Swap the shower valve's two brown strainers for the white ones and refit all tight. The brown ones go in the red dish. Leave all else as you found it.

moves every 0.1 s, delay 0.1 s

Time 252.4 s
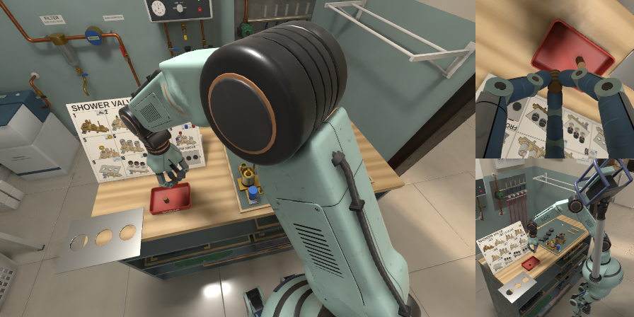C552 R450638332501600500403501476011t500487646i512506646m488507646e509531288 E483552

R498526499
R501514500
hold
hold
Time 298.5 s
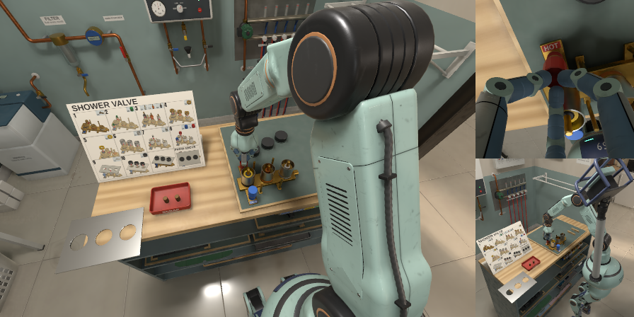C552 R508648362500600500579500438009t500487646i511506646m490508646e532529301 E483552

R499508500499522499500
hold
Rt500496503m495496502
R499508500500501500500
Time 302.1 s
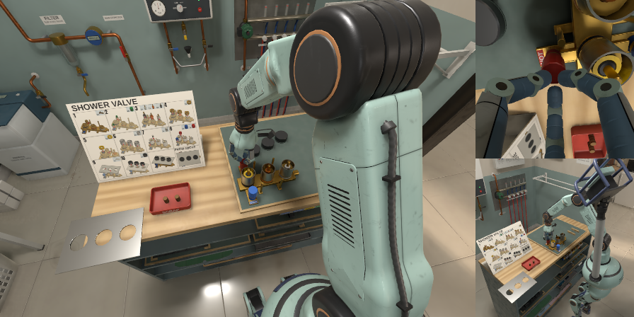C552 R508645361500600499466499406009t500487647i511507647m489507647e533529299 E483552

R500504500500456500500
R500512500500480500500
R500513500500507500500
R500508500500534500500
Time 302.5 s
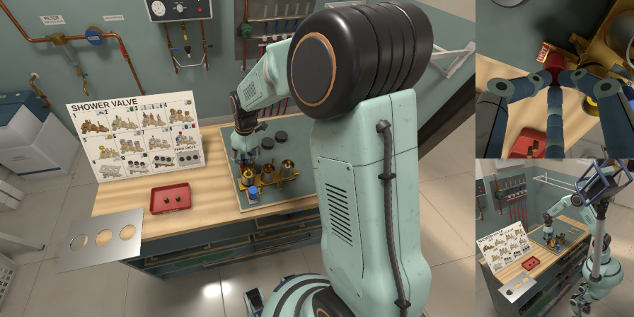C552 R507648361500600499513499401008t500488646i511506646m490507646e532530300 E483552

R500507500500551499500
R501507499500556499500
R501507499500558500500t500499501i500500501
R501507499499558500500m499500501
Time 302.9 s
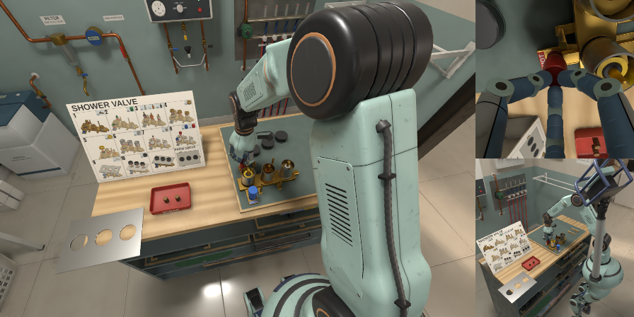C552 R507648362500600501445501417008t500488646i511506646m490506646e532529300 E483552

R501507499499558500500m499500501
R500507498499557499500
R500507498499557499500t500499501m499500501
R500507498499558500500i501501501
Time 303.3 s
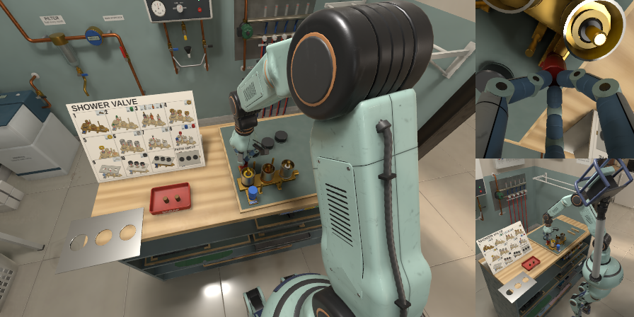C552 R507648362500600500401500485008t500488646i510505646m489506646e532529300 E483552

R500508498499557500500
R500508498499558500500i502502501
R500508497499557500500m499501501
R499507497499558500500
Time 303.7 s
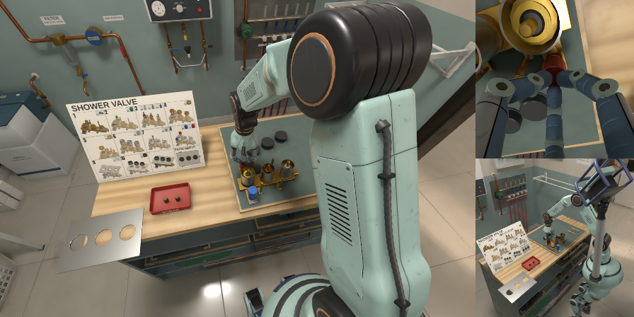C552 R507648362500600500423500564008t500488646i510505646m489506646e532530301 E483552

R499507497499557500500t500498502i502502502
R499507498499558500500i503502502
R499508498499556500500t500497502
R499508498499556500500t500496502
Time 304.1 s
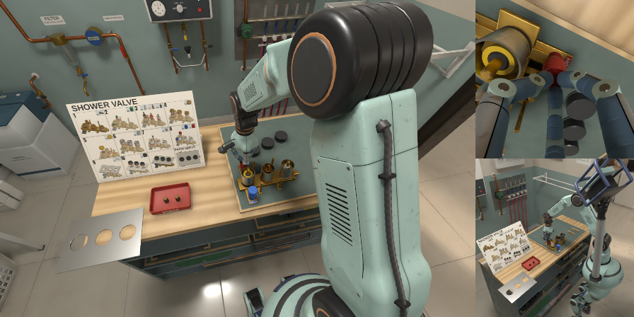C552 R508648362500600500496500600008t500489646i510506646m489507646e532530301 E483552

R498508499500556500500i504501502
R498508499500558500500t500495502m500498502
R499508499499544500500m499497502
R499508499499523500500t500494502i503504502
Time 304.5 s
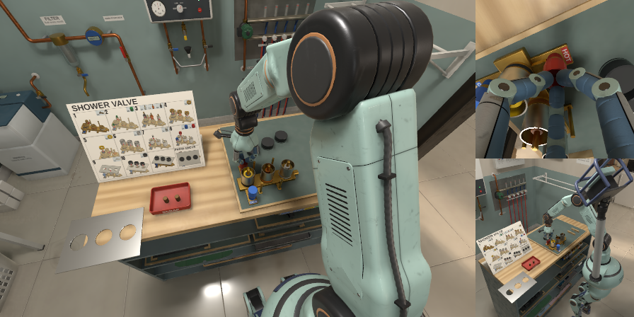C552 R507648362500600500569500572008t500489646i511504646m491509647e532530301 E483552

R499508499m497496502
Ri501506501m496495501
Rm495495501
R499504499i501506502m494495501
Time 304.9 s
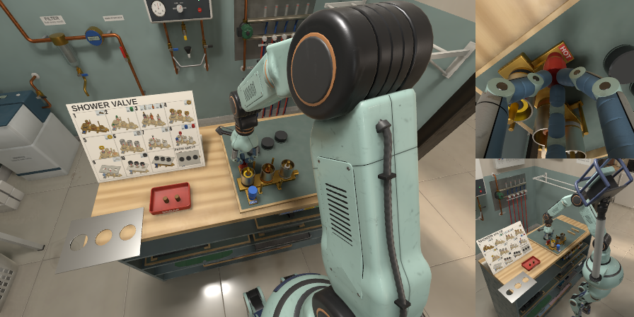C552 R508648362500600500577500564008t500488647i512505646m492508647e532530301 E483552

R499498499
R499494499t500483501i512511501m483504501
R500495500t500486499i517511500m484509500
Rt500490498i511505498m490510499
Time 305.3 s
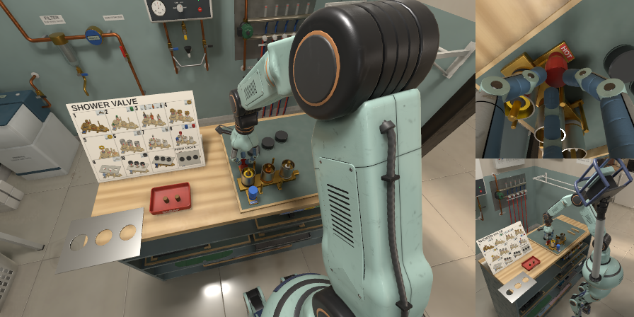C552 R507646361500600500577500564026t500477648i517513648m482506648e532529299 E483552

Rt500498499i505500499
Rm500503500
Ri499498500
R500503500i499499500
R500509500
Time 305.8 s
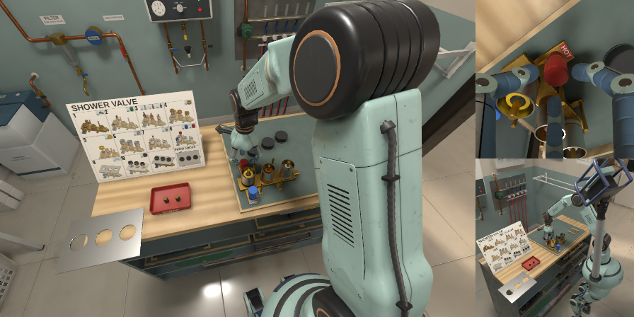C552 R508646361500600499577500564041t500472647i525515647m475514647e533529299 E483552

R500514500
R500516500
R500512499
hold
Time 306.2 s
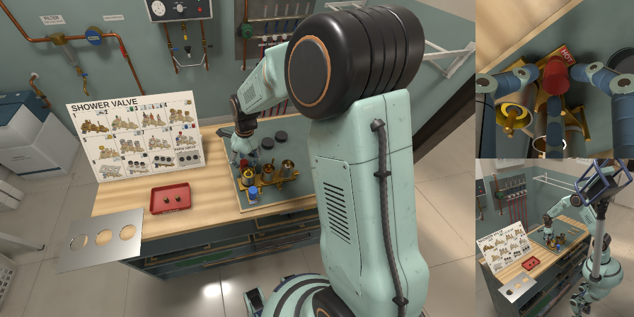C552 R507651361500600499577500564040t500472647i524514647m475513647e532531302 E483552

R500501500
Rm501501499
Rt500505500i496497500m506498500
Rm505498500
Rt500505500i496497500m505498500
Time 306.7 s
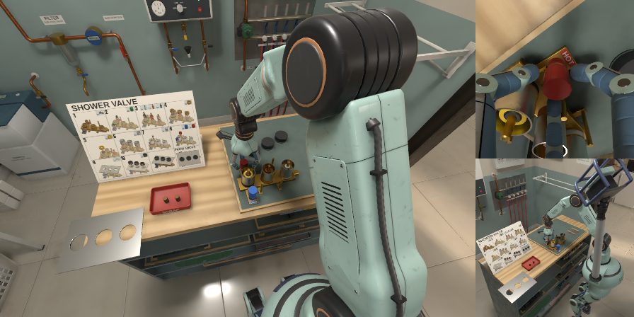C552 R507652361500600499577500564038t500473647i523514647m476513647e531531302 E483552

Rt500505500i496498500m506498500
Rt500505500i499500500m506498500
Rt500505500m502500500
Rt500506497i491495496m510495495
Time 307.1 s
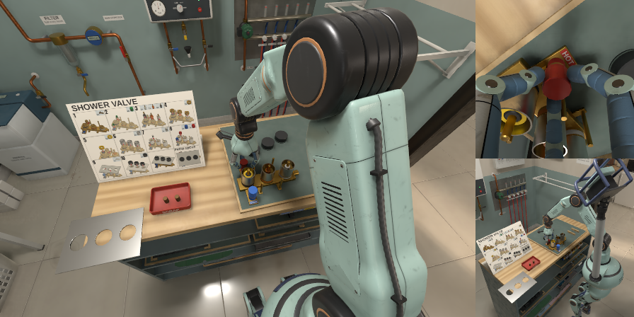C552 R507652361500600499577500563029t500480647i521512647m480511648e531531302 E483552

Rt500518490i475485485m525486484
Rt500528482i463479472m537480471
Rt500531480i461478468m540479467
Rm539480468
Rt500529481
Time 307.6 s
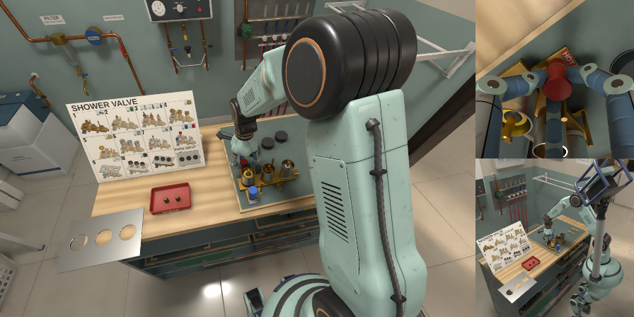C552 R508653361500600499577500564024t500483645i520510646m482509646e531531303 E483552

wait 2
R500499501500503500500
R500499501500506500500
R500499501500507500500
R500499501500507500500i460480468
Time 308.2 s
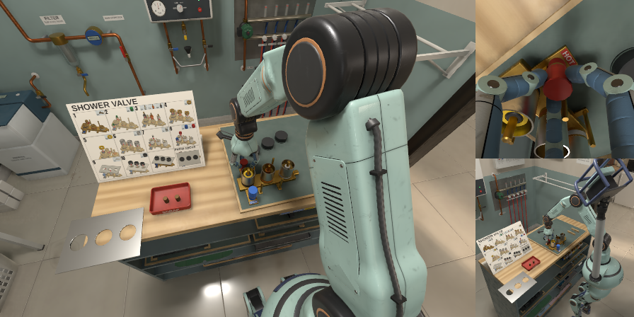C552 R508653361500600499580500561024t500483645i520510646m482509646e531531303 E483552

R500499501500507500500
R500499501500507500500
R500499501500508500500
R500499501500508500500
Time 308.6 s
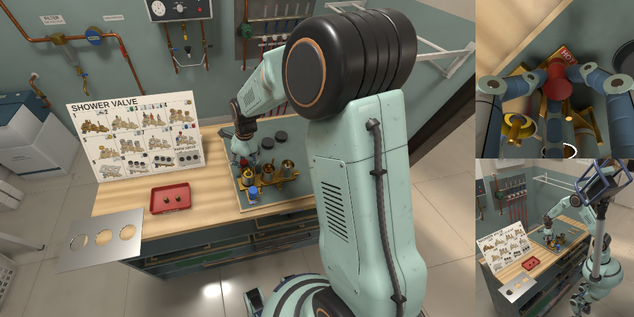C552 R508653361500600499585500553024t500483645i520509646m483510646e531531303 E483552

R500499501500507500500i459482469m538479469
R500499501500507500500
R500499501500507500500
R501499501500507500500i458483468m537477469
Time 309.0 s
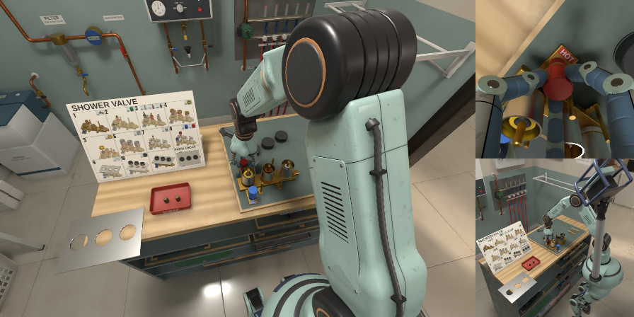C552 R507653361500600499590500544024t500483645i521508646m483511646e531531303 E483552

R501499501500508500500
R501499501500508500500i457485468m536476469
R500499501500507500500
R500499501500507500500i456487468m535475469
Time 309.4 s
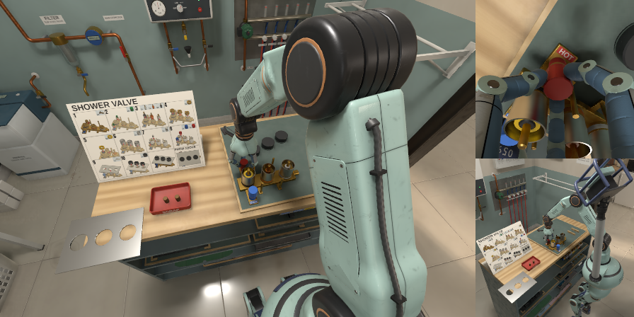C552 R507653361500600499594500534024t500483645i522507646m484512646e531531303 E483552

hold
R501499501t501528482i455488468m535474469
hold
hold
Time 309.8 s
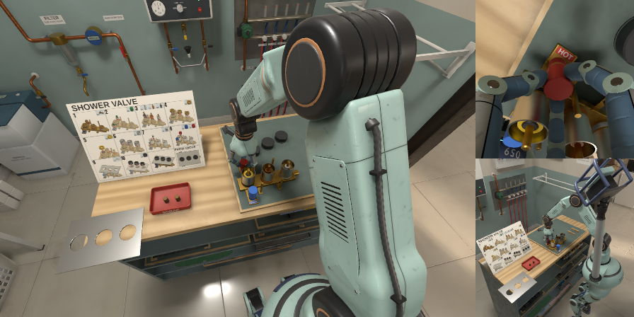C552 R507653361500600499596500529024t500483645i521507646m484512646e531531303 E483552

Rt501528482i455489468m534473469
hold
hold
Rt501515492i473492486m520485487
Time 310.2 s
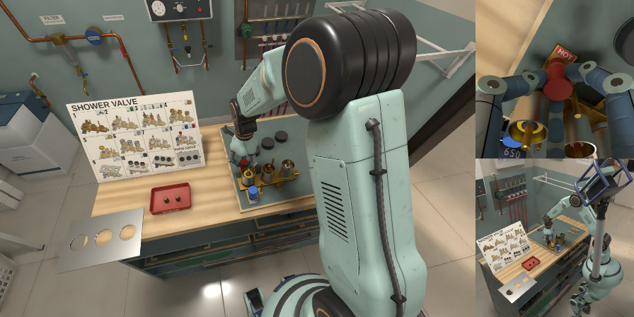C552 R507653361500600499596500529024t500483645i521508646m483511646e531531303 E483552

Rt500501500i500499500m501500500
Rt500498500i502501500m499501500
Rt500497500i503502500m497502500
Rt500494500i504504500m495503500
Rt500492500i503506500m494502500
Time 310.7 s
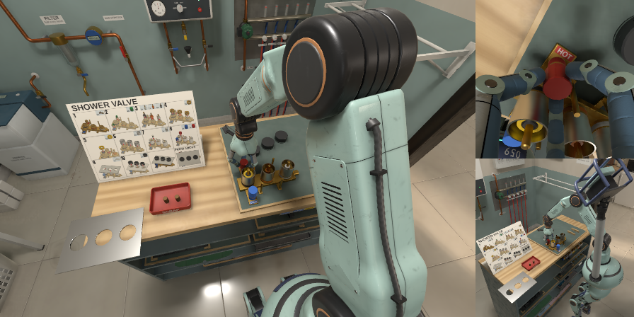C552 R507652361500600499596500529030t500479646i524508646m481513647e531531302 E483552

Ri500504500m496501500
Rt500497500
R500500500500494500500
R500500500500484500500m500499500
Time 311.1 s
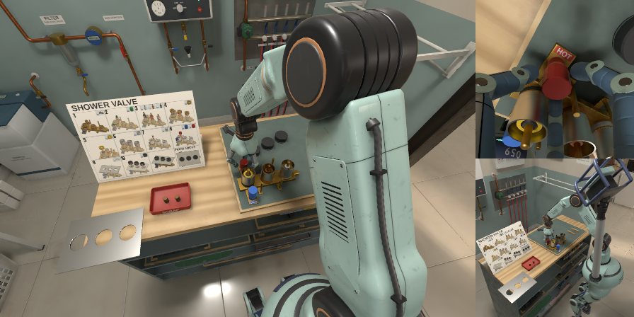C552 R508652361500600499596500528040t500472646i525514646m476515647e531531302 E483552

R500500500500476500500
R500500500500473500500
R500500500500480500500
R500500500500491500500
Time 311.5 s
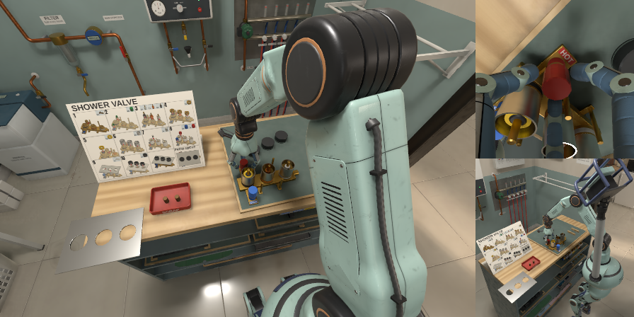C552 R508652361500600499582500557040t500472646i525514646m476514647e531531302 E483552

hold
Rm500501500
R500500500500500500500t500504500i496498500m505498500
hold
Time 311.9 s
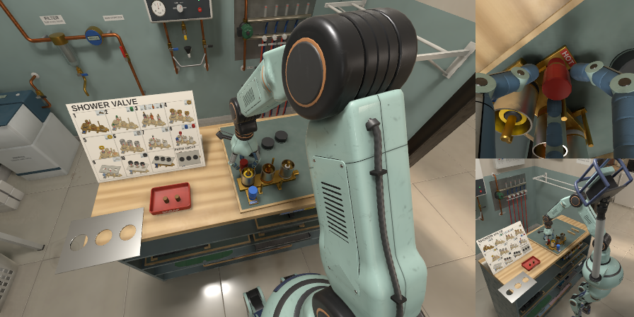C552 R508652361500600500577500563040t500472646i525514646m476513647e531531302 E483552

Ri496498500
Rt500504501i496498501m505498500
Ri496498500m505498500
Rt500504501i500501500m501500500
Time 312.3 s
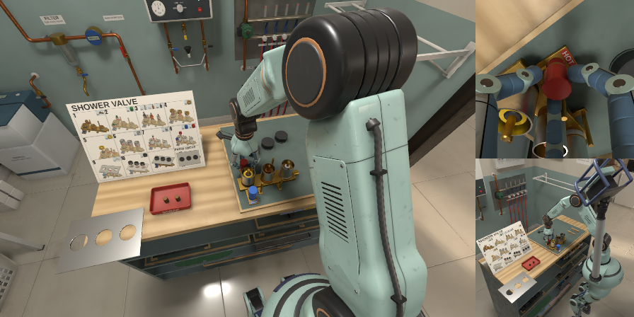C552 R508652361500600500577500563031t500477647i521512647m480511647e531531302 E483552

Rt500505500
Rt500506499
Rt500506497i492495496m509496496
R500500501t500518491i476486487m525486486
Rt500528482i464479473m537479472
Rt500525485i468482478m533482476
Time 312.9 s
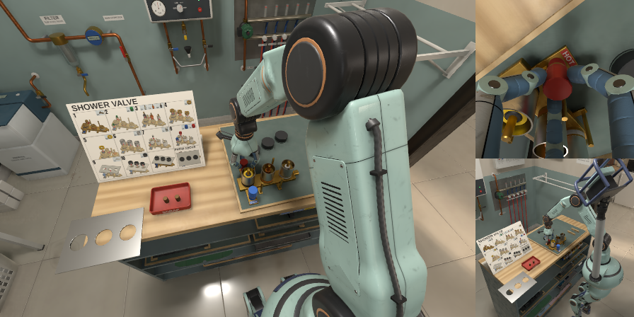C552 R507653361500600499577500563025t500482646i519511646m481510646e531531303 E483552

Rt500523487i471484482m530484480
Rt500525485i468482478m533482476
Rt500528482i465480474m536480472
Rt500531480i462479470m539478468
hold
R500499501500501500500t500530480
R500499501500504500500
R500499500500506500500
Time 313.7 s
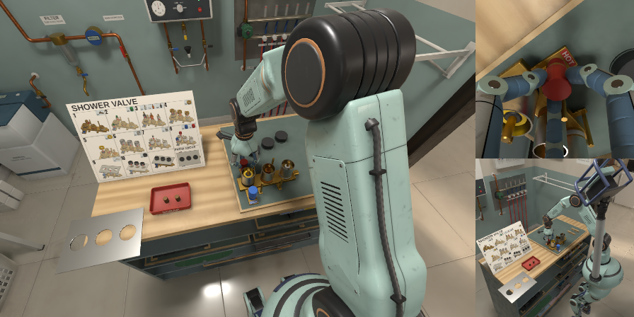C552 R508653361501600499578500562024t500483646i519510646m482510646e531532303 E483552

R500499501500507500500
R500499501500507500500
R500499501500507500500
R500499501500507500500
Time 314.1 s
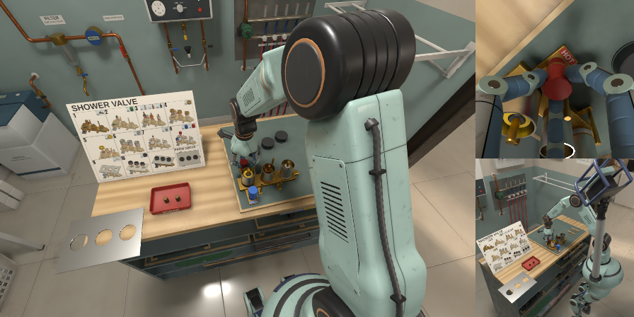C552 R508653361501600499584500555024t500483646i520509646m483512646e531532303 E483552

R500499501501507500500i460483470m536475468
R500499501501508500500
R499499501500508500500
R500499502500508500500i458485470m534474469
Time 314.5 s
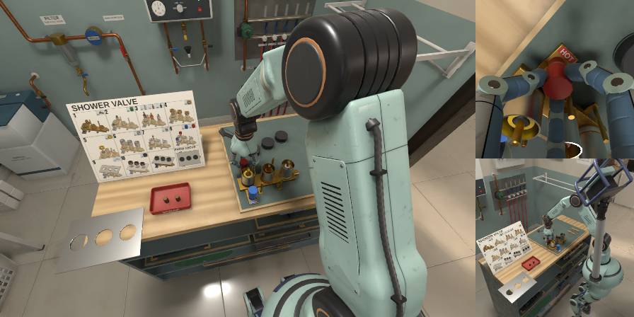C552 R508653361501600500589500546024t500483646i521508646m484512646e531531302 E483552

R500499502500507500500
R500499502500507500500
R500499502500508501500
R500499502500508501500i457486469
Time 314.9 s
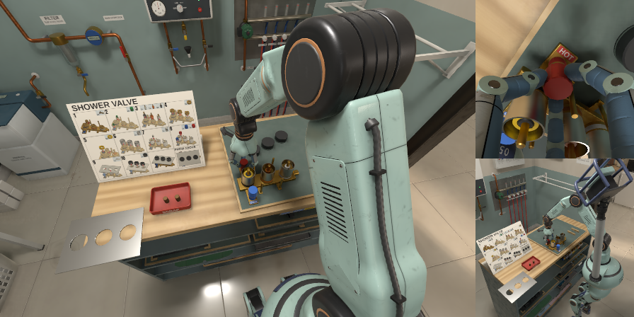C552 R508653361501600499593500537024t500483646i521508646m484511646e531532303 E483552

R500499502500508500500
R500499502500506500500
Ri457487469m534474468
hold
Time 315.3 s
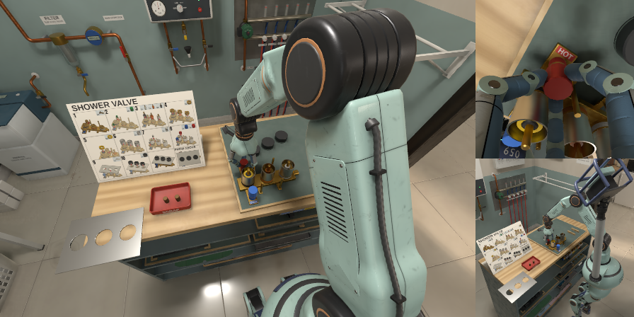C552 R507653361500600499596500530024t500483646i521508646m483511646e531532303 E483552

hold
Rt501530480i456488469m535476469
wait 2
R501499501500502500500t500516492i475491487m520486488
Rt500499500i500499500m501500500
Rt500498500i501501500m498501500
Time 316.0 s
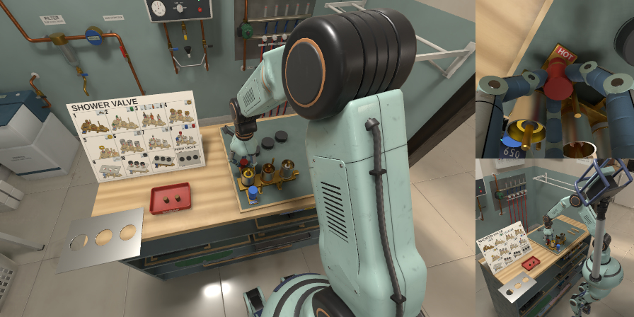C552 R507653361500600499596500529024t500483646i522508646m483509646e531531303 E483552

Rt500496500i502502500m496502500
Rt500493500i504505500m495503500
Rt500492500i504506500m495504500
Ri500503500m497503500
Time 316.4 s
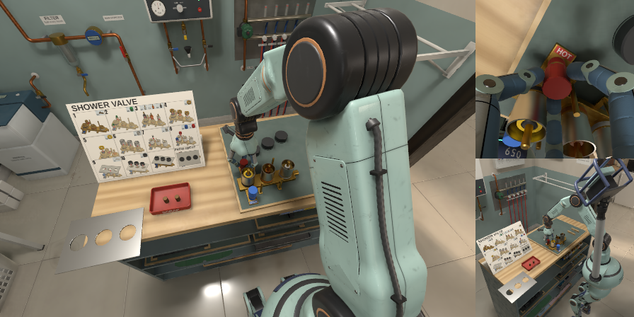C552 R508652361500600499596500528032t500477646i524510646m479511646e531531302 E483552

Rt500498500
R500500500500494500500i498500500
R500500500500483500500
R500500500500476500500
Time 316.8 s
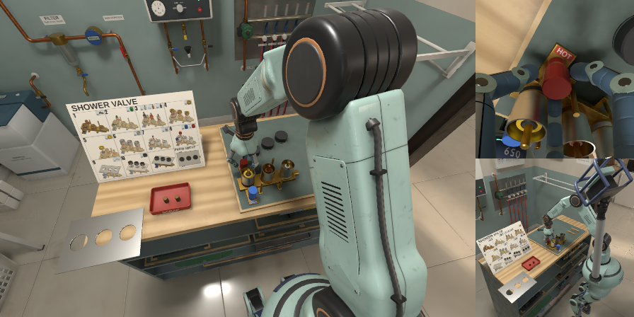C552 R508652361500600499595500531040t500472646i525513646m476514646e531531303 E483552

R500500500500474500500
R500500500500479500500
hold
R500500500500498500500
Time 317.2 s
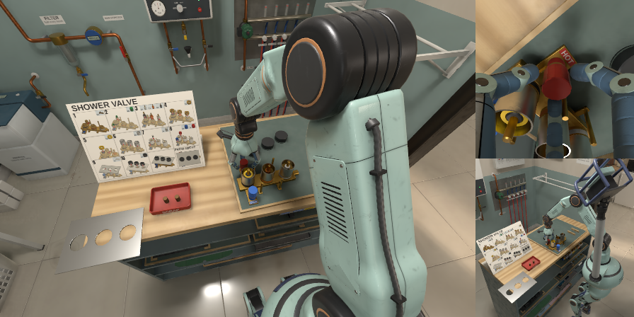C552 R508652361500600499579500562040t500472646i524514646m476514646e531531302 E483552

hold
Rt500504500i496498500m504498500
hold
Rt500504500i496498500m504498500
Rt500504500i496498500m505498500
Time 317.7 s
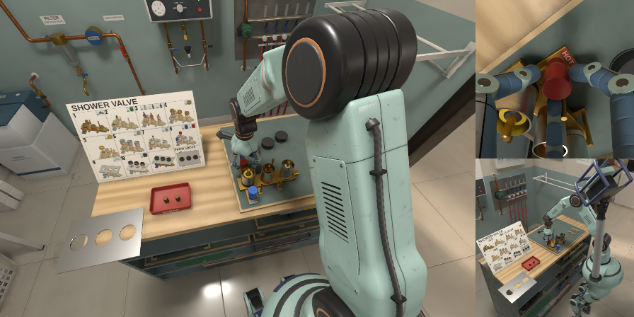C552 R508652361500600499577500563035t500475646i522512646m477512646e531531302 E483552

Rt500504500i500501500
Rt500504500i500501500m505498500
Rt500504500m501501500
Rt500505498i491494496m509496496
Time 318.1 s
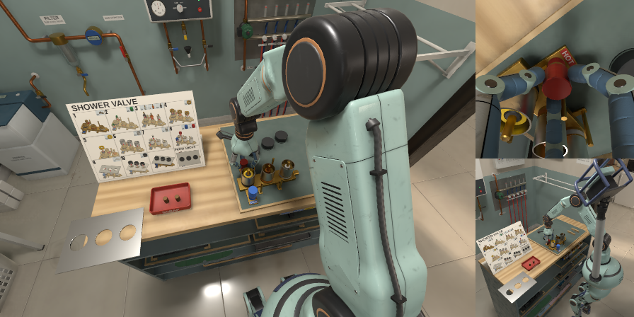C552 R508652361500600499578500563029t500480647i522513647m480511647e531531303 E483552

Rt500517491i475485486m524487485
Rt500528482i464479473m536480472
hold
Rt500529481i463479470m538480469
R500499500t500524486i467483478m534483476
Rt500520489i472486482m529485481
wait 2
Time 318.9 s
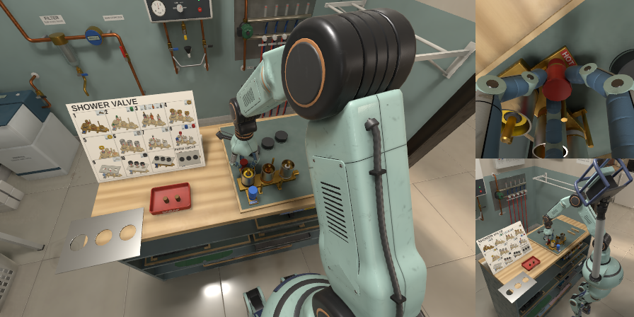C552 R507653361500600499578500563024t500482645i519510646m481509646e531532302 E483552

hold
R500498500
hold
Rt500521488i469485481m531484479
Rt500524486i466484477m535482475
Rt500527483i463482473m538481471
Rt500528481i462481470m539480468
R500498500500502500500t500528482
R500498500500505500500
R501498500500507500500
R501498500500507500500
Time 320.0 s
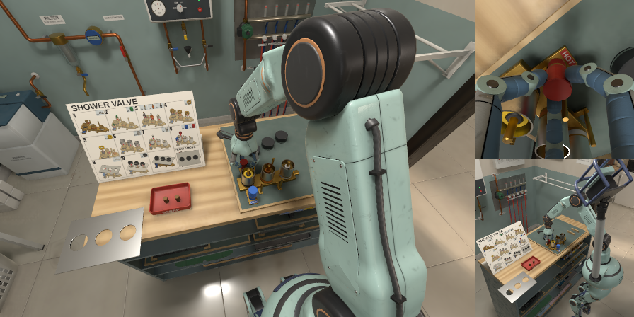C552 R507653361501600499581500558024t500483645i520509646m482510646e531531302 E483552

R500498500500507500500i460483470
R500498500500507500500
R500498501500507500500i459485470m537477469
R500498501500507500500
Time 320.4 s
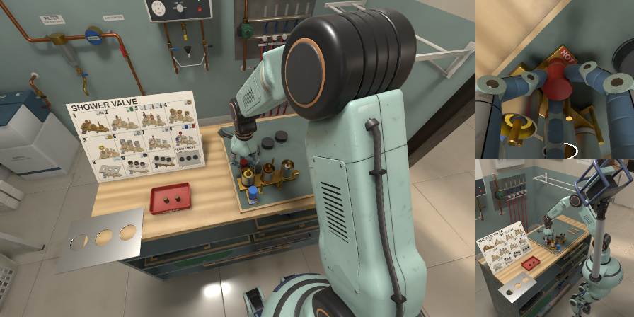C552 R507653361501600499586500551024t500483645i521508646m483512646e531531302 E483552

R500498501500507501500
R500498501500507501500
R500498501500507500500i458486470m534475469
R500498501500508500500
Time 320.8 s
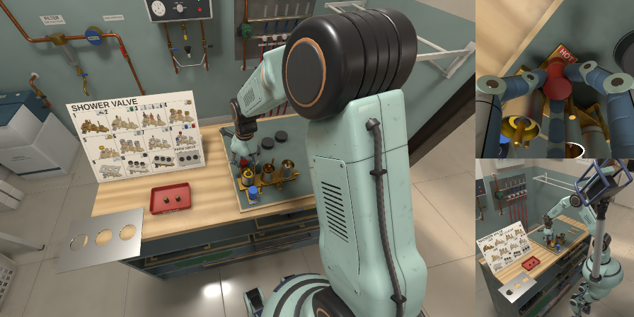C552 R508653361500600499590500543024t500483645i521508646m485512646e531531303 E483552

R500498501500508500500
R500498501500508500500i457489469m533473469
R500498501500507500500
R500498501500507500500i456490470m532471469
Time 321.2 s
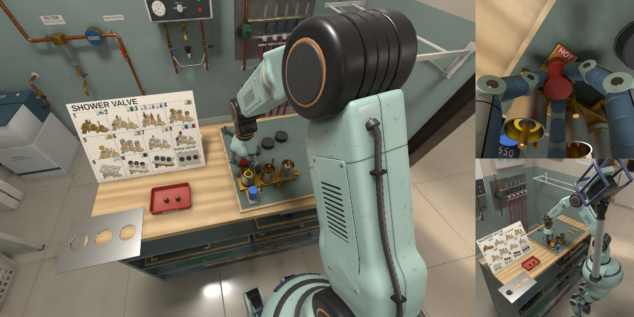C552 R508653361500600499594500533024t500483645i522507646m486514645e531531302 E483552

Ri455491470m531470469
R500498501500503500500
Rt501527483i455493469m531468468
hold
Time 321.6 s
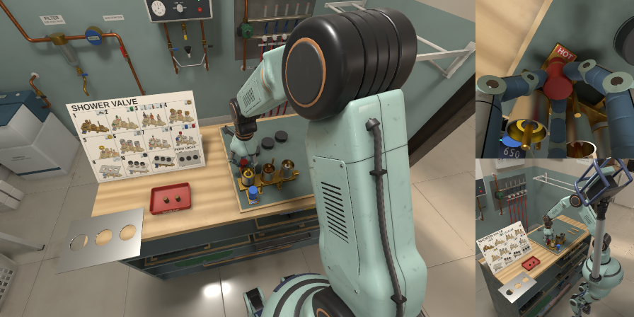C552 R508653361500600499596500529024t500483645i522506646m486514645e531531302 E483552

hold
Rt501515493i472496487m519481486
Rt500501500i499500500m501500500
Rt500498500i502501500m498501500
Rt500496500i503502500m496501500
Rt500494500i503505500m494501500
Rt500493500i502506500m493499500
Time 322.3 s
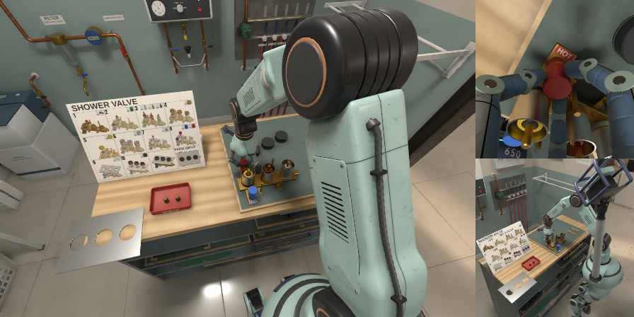C552 R507652361500600500596500529030t500479646i524507646m483516646e531531302 E483552

Ri499505500
Rt500497500m497498500
R500494500t500499501
R500484500i499501501
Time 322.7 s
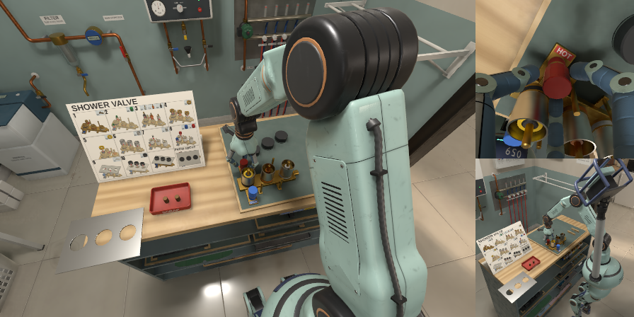C552 R507652361500600499596500528039t500473646i525513646m477515646e531531302 E483552

R497471498500499500500
R492460495500498500500i500501500
R483463489501487499500t500503499i497498499m503498499
R473478481503468497500t500508497i490495496m509494497
